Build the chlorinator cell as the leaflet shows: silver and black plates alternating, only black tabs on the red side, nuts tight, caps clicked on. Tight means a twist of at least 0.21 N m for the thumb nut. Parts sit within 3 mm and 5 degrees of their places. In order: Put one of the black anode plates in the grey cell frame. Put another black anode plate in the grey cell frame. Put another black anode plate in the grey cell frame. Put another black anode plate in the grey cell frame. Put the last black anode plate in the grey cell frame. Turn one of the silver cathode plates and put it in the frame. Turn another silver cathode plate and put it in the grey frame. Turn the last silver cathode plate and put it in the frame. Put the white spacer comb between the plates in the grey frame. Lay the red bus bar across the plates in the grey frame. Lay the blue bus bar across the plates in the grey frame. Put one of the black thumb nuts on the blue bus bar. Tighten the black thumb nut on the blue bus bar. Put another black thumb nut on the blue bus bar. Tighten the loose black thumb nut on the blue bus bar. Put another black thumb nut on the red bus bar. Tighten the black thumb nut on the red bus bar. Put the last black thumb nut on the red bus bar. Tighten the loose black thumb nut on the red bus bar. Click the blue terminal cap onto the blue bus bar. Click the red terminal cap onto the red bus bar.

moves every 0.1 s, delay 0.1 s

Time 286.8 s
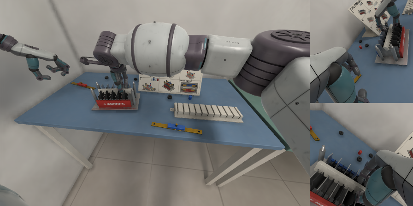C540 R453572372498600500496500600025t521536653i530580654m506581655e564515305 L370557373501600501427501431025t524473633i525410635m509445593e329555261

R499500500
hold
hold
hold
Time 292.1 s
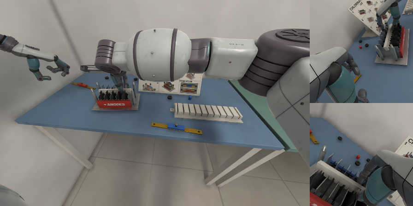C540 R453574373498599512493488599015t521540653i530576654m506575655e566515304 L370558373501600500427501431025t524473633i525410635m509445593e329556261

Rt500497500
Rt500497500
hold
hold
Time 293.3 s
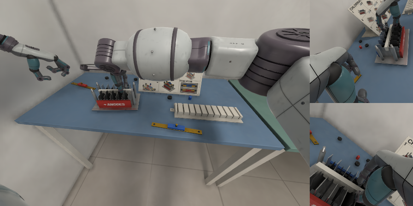C540 R453573373498599512493488599020t522536653i530577654m505576655e566515304 L370558373501600500427501431025t524473633i525410635m509445593e329556261

R500488500m500502500
R500488500i500501500
R500492500
hold
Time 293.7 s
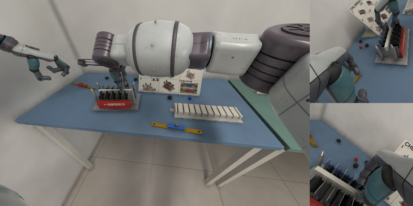C540 R453568373498599512493488599020t522538653i530577654m505578655e566513304 L370558373501600500427501431025t524473633i525410635m509445593e329556261

hold
L500500501t500499500i500501500
R500495500 L499501505500499500500t500496500i501504500
R501488500 L498503511500497500500t500495500i501505500
R501480500e501488497 L496506518500495500500t500497500i500501500
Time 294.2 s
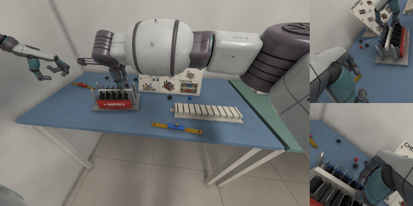C540 R453567373498599512493488599020t522538653i530578654m505578655e566513304 L370558374501600500428501431024t524472633i525412635m509445593e329555261

R503477500500498500500 L495508523500494500500t500497499i500504499m500500499e501489508
R509477501499494500500e512489495 L494508526500493500500t500502500i500501500m500501500
R516485503498490500500 L494511526500493500500t500499500
R520487506498488500500 L494507528501493501500t500497499i501504499m500500499
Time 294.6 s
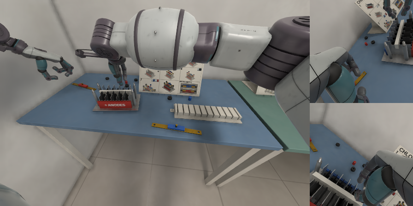C540 R454560374498599511490489599020t522538653i530578654m505578655e569510303 L368563383501600499434500425017t524469633i526416635m509445592e330552265

R522497504498487499500 L494509526501493501500t499500500i499500500m500500501
R522499504498486499500 L494508526501493501500t499500500i500499500m500500501
R521499505498486499500 L494508527501493500500t500501501
R522499506497486500500 L495508527501493500500i500499500
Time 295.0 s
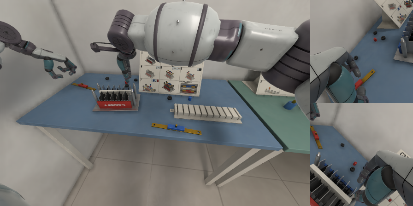C540 R463557375497600509472491595020t522538653i530578654m505578655e579511300 L366566394500600499441500419017t524468633i526417635m509446593e330546270

R522499506497486500500 L495508527501493500500
R522499506498486499500e519507494 L495508527501493501500e505486515
R521500506498486499500 L494508527501493501500
R519502505498486499500 L494509526501493500500
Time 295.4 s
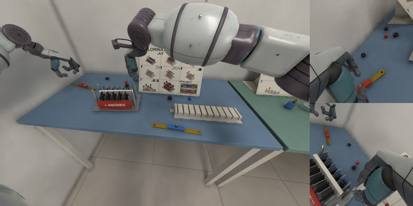C540 R471556377497600505453494588020t522538653i530578654m505578655e587514297 L363568405500600500450500414017t524468633i526416635m509446593e332538275

R518502505499486500500 L494508526501493500500
R518504504499486500500 L495512525500493501500
R519505505498487499500 L496515523500494501500
R520504506498487499500e508509497 L497521516501496500500
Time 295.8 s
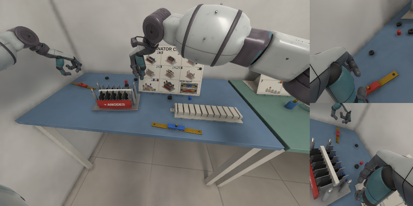C540 R479557379498600503436496577020t522538653i530578654m505578655e593519296 L361571415500600499458500409017t524468633i526416635m509446593e335530282

R518504506499486499500 L497525509501497500500
R518503506499486499500 L498529503
R517503505499486499500 L500527501
R515503504499489499500 L501524500
